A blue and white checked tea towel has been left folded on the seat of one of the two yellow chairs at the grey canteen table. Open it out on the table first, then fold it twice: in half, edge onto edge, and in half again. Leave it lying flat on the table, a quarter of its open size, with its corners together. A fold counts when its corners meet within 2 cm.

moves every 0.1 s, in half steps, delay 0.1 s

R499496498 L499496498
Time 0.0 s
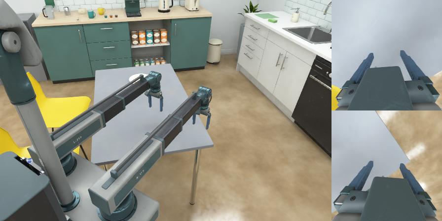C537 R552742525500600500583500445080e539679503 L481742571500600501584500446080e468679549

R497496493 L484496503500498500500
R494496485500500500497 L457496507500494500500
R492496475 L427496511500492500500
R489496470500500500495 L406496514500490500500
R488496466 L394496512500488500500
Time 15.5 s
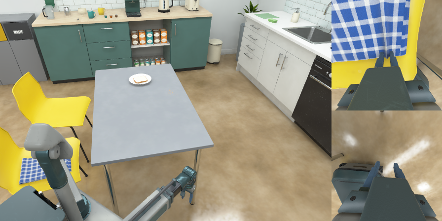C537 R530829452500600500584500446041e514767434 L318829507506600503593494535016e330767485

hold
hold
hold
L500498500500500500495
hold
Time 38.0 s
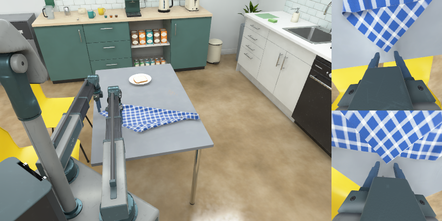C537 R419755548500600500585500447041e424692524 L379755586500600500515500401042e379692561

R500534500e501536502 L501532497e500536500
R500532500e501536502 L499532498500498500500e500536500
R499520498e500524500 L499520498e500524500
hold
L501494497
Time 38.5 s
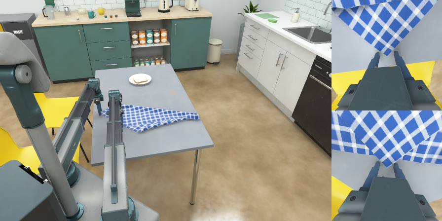C537 R419762548500600500585500447041e424700524 L379763586500600500515500401042e379700561

R501494497
hold
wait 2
R501498497 L501498497
R501500497 L501500497
hold
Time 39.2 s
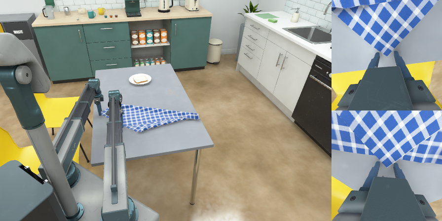C537 R419763548500600500585500447041e424700524 L379763586500600500515500401042e380700561

L500496500
hold
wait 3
R499498498 L501498497
R499500498
L501498497
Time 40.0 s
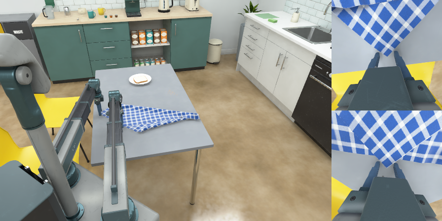C537 R419763548500600500585500447041e424700524 L379763586500600500515500401042e380700561

hold
hold
R499498498501500502493 L500498500500500500491
hold
R499498498501500502491
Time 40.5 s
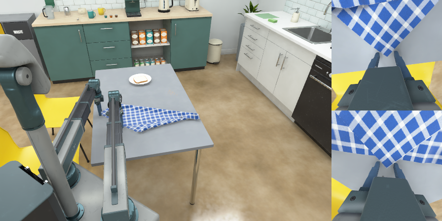C537 R419763548501600500585499447041e423701524 L379764586500600500515500401042e380701561

hold
R500498500
hold
R500498500499500503493 L501498497501500502492
hold
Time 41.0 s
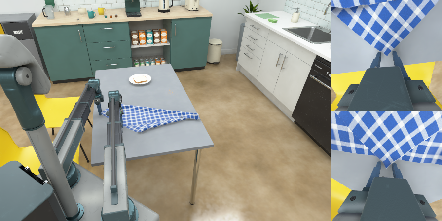C537 R419763548501600500585499447032e423701524 L379764586500600500515500401033e380701561

R498498501
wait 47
R498498501502500504490 L500498500500500500490
hold
hold
hold
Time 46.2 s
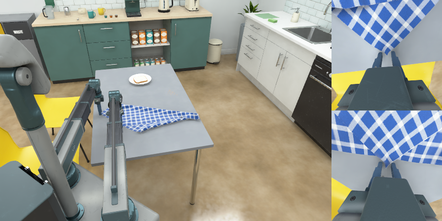C537 R419763548501600499584499446026e424701524 L379763586499600500515500401025e380701561

hold
hold
R497498499501498502493 L499498498502500499494
hold
R496498502501500502500
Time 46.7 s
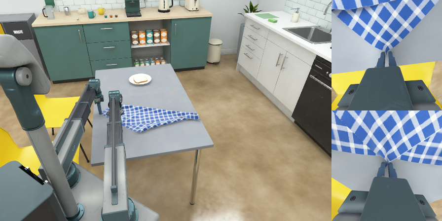C537 R419763548501600500585499447009e424701524 L379763586500600500515500401009e380701561

L502498499
hold
R497498499
hold
hold
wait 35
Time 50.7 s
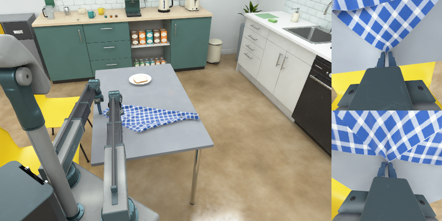C537 R419763548501600500585499447009e424701524 L379763586500600501515501401009e380701561

hold
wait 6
R497498499501500502495 L500498500500500500495
hold
hold
hold
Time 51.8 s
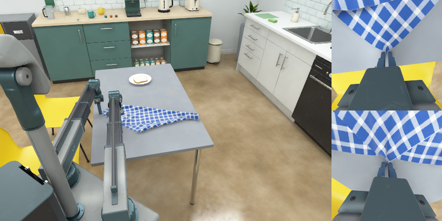C537 R419763548501600500584499446009e424701523 L379763586500600501515501401002e380701561

hold
hold
hold
hold
hold
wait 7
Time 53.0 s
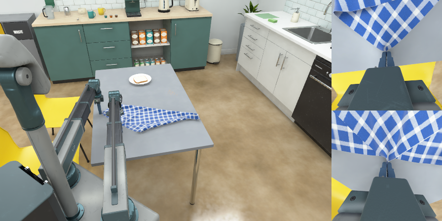C537 R419763548501600500584500447003e424701523 L379763586500600501515501401002e380701561

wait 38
L502498499
hold
hold
L502498499
hold
hold
hold
hold
R498496501 L502496499
R498490501 L499490498
R499482498e501484502 L499482498e499484503
R500472496e501476502 L501472497e499476503
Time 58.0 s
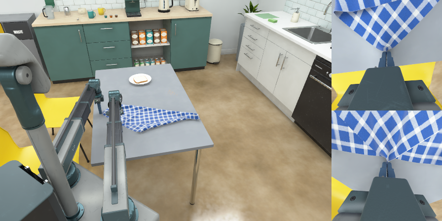C537 R419763549500600500585500447003e424700524 L379763586500600500515501401002e380700561

R501464497e501468502 L501464497e501468502
R499456498e501462502 L501456497e499462503
R499450498e499456503 L499448498e499456503
R501444497e501454502 L501442497e499454503
R501438497e501454502 L501436497e499454503
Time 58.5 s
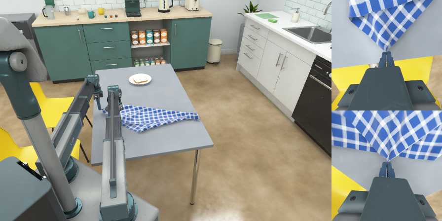C537 R419753548500600500585500447003e424691524 L379753586500600501515501401002e380691561

R501438497e499456503 L501438497e500456504
R499438498e499456503 L499436498e500456504
R499438498e499456503 L499438498e500456504
R501436497e499456503 L499436498e500456504
R501438497e501456502 L501436497e500456504
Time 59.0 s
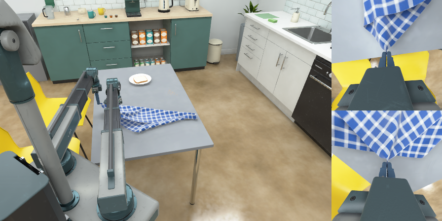C537 R419740548500600500585500447003e424679524 L379741586500600501515501401002e380679561

R501438497e499456503 L501436497e500456504
R499438498e499456503 L501436497e500456504
R499438498e499456503 L501436497e500456504
R501438497e499456503 L501436497e500456504
R501436497e501456502 L501436497e500456504
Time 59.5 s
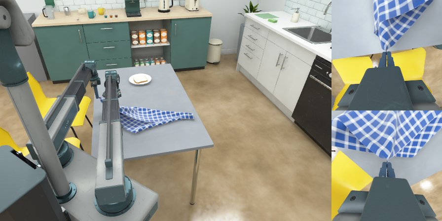C537 R419728548500600500585500447003e424666524 L379728586500600501515501401002e380666561

R501436497e501456502 L499436498e500456504
R501440497e499456503 L499438498e500456504
R501440497e499456503 L499438498e500456504
R501436497e499456503 L501436497e500456504
R499438498e499456503 L501436497e500456504
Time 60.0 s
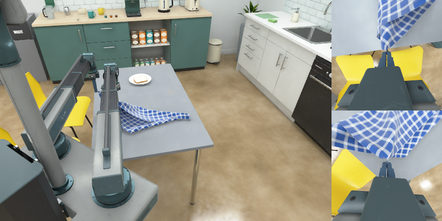C537 R419715548500600500585500447003e424654523 L379715586500600501515501401002e380654561

R499438498e499456503 L501438497e500456504
R501438497e499456503 L501436497e500456504
R501440497e501456502 L501438497e500456504
R501438497e499456503 L501436497e500456504
R501438497e499456503 L501438497e500456504
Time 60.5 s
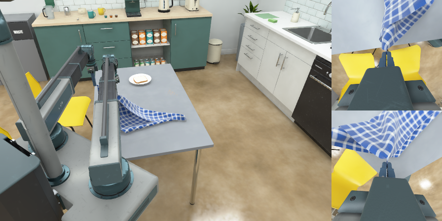C537 R419703548500600500585500447003e424641524 L379703586500600501515501401002e380641561

R501440497e499456503 L501438497e500456504
R501438497e499456503 L501438497e500456504
R499440498e499456503 L499438498e500456504
R499442498e499456503 L499442498e499456503
R500448496e499456503 L501448497e499456503
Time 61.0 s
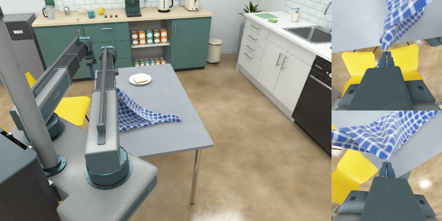C537 R419690549500600500585500447003e424629524 L379690587500600501515501401002e380629561

R500458496e501462502 L501458497e499462503
R501472497e499476503 L501472497e499476503
R501484497e499488503 L501484497e499488503
R501492497
hold
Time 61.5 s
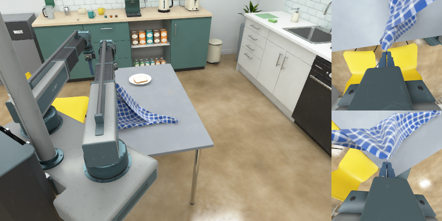C537 R419683548500600500585500447003e424620524 L379683587500600501515501401002e380620561

hold
hold
hold
hold
hold
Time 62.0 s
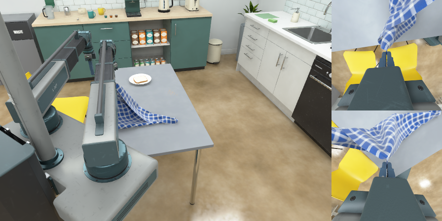C537 R419683548500600500585500447003e424620523 L379683587500600501515501401002e380620561

hold
R498496496 L498496496499502498500
R493496488501496508500 L494496496501506493500
R484496478501494517500 L490494496505510485500
R480492467501490523500 L484492494508514477500
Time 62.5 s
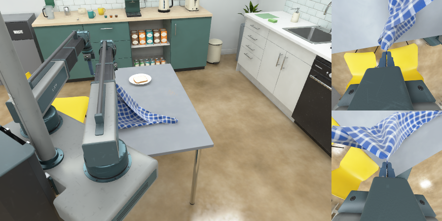C537 R418683547496600500585503448003e424620523 L378683587503600501513501401002e378620561

R473488461503488529500 L480488493510520472500
R471484458505488533500 L478482494512522471500
R471480458505488533500 L480478493514520470500
R470476459507488532500 L481476495514520470500
R470474459507488532500 L481472495516520471500
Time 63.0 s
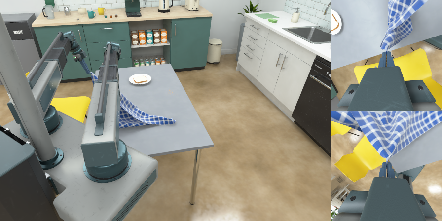C537 R410680537470595501586528458003e433620513 L373680585529595508496510401002e361620556

R471470458507490532500 L480468493516520471500
R471466458507490532500 L479464491516518471500
R469462457509488531500 L478462494518518471500
R469460457509488531500 L478458494521518472500
R469456457509490531500 L478454494521518474500
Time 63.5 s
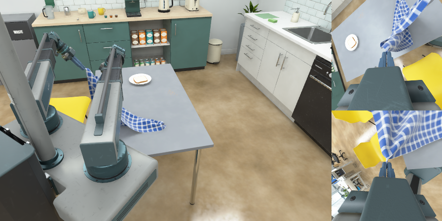C537 R402672527444583503578554469003e440620501 L367672585555582515484528405002e343620551

R471452456511490530500 L480452493521516474500
R471448456511492532500 L480448493521516474500
R469446457511492532500 L480446493523514473500
R470444459511492532500 L478444494524514475500
R470442459513492531500 L478440494524514475500
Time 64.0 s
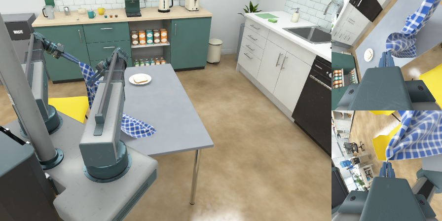C537 R394660516423563504561577481003e444620489 L361660584575563520480551416002e326620548

R469440457513492531500 L480438493526512474500
R468438455513494531500 L480436493526510474500
R469436457513494531500 L480434493526510474500
R471434456513494531500 L478434494527510476500
R469432457513494531500 L478432494529508475500
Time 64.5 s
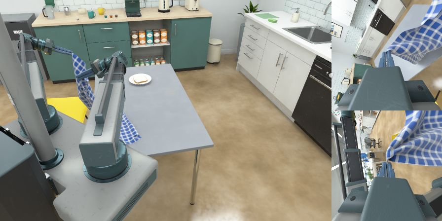C537 R385645505408539505538592495003e445620477 L355645583589539524486573433001e313620545

R468432455515496531500 L478430494529506475500
R468430455515498531500 L479428491529506475500
R468430455515498531500 L477428492529504475500
R468430455515498531500 L478428494529502475500
R471428456515498531500 L480428493530502474500
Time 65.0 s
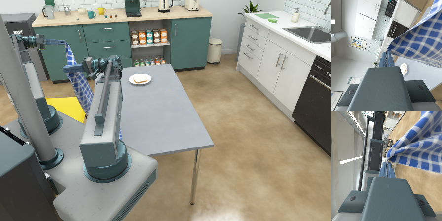C537 R377628493401512506512599508003e442620466 L349628581596511526501590455001e304620544

R471428456515500531500 L480428493531500476500
R468428455515500531500 L478428494529498477500
R468428455517500530500 L478428494529498475500
R471432456517502530500 L480430493529498475500
R476444463513502525500 L484442494525498481500
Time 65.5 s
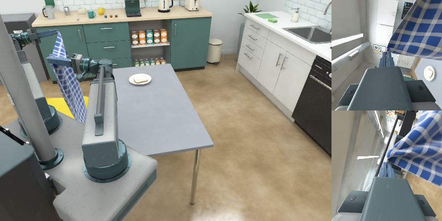C537 R369612483401486505487597521003e436620455 L344612581596486526520596479001e298620543

R484458472508502518500 L487458495518496486500
R492476486 L494474496510498492500
R498490494502500504500
R501494497
hold
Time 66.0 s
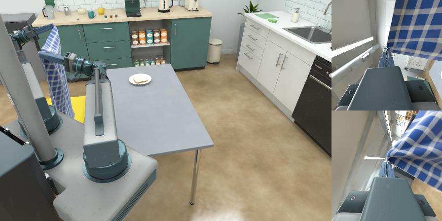C537 R365603478404473506475593527003e432620450 L341604580593472524530595492001e297620544

hold
hold
R503496497
R502496495 L503494497
R502496495
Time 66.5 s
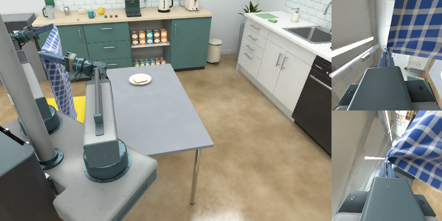C537 R365603478404472505475593527003e432620450 L341604580593472524530595492001e297620544

hold
hold
hold
hold
hold
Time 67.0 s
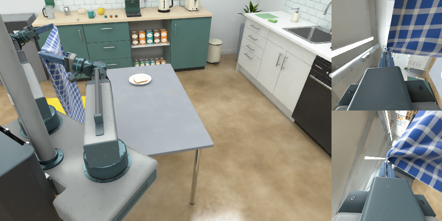C537 R365603477404472505475593527003e432620450 L341603580593472524531595492001e297620543

hold
hold
hold
hold
hold
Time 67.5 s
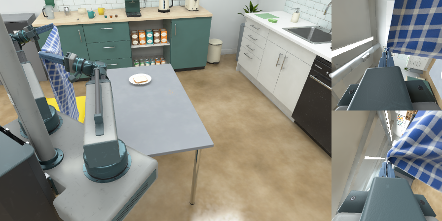C537 R365603477404472505475593527003e432620450 L341603580593472524531595492001e297620543

hold
hold
hold
hold
hold
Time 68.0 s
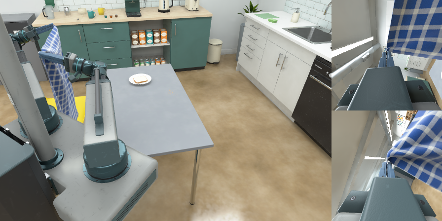C537 R365603477404472505475593527003e432620450 L341603580593472524531595492001e297620543

hold
hold
hold
hold
hold
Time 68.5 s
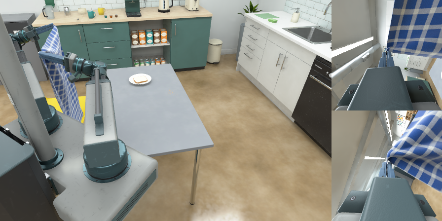C537 R365603477404472505475593527003e432620450 L341603580593472524531595492001e297620543

hold
hold
hold
hold
R501500497 L501500497
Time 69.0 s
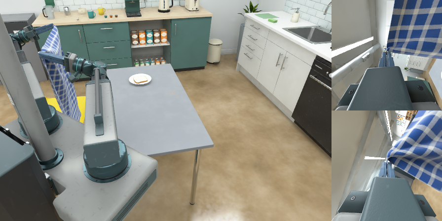C537 R365603477404472505475593527003e432620450 L341603580593472524531595492001e297620543

R501506497e498510501 L501506497e499510498
R503516497501500502500e498520501 L501514497e499520498
R503524497e498528501 L501522497e499528498
R501530497e498534501 L501528497e499534498
R501536497e498538501 L503536497e499538498
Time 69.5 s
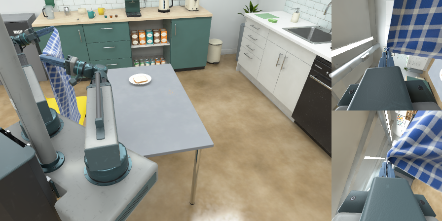C537 R365608477404472505475593527003e432624450 L341608580593472524530595492001e297624543

R501544497e500542500 L503542497e499542498
R501550497e501544502 L501548497e497544499
R501554497e501544502 L501552497e497544499
R501554497e501544502 L501552497e497544499
R501548497e500544500 L501546497e499544498
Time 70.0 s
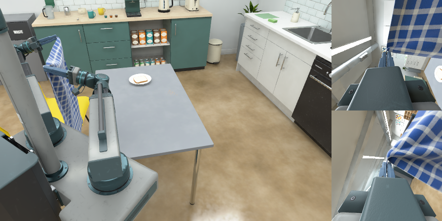C537 R365621477404474505476593527003e432636450 L341621580593474525529595492001e297636543

R501548497e500544500 L501546497e499544498
R501546497e500544500 L501544497e499544498
R503548497e500544500 L501546497e499544498
R503548497e500544500 L501546497e499544498
R501548497e500544500 L501546497e499544498
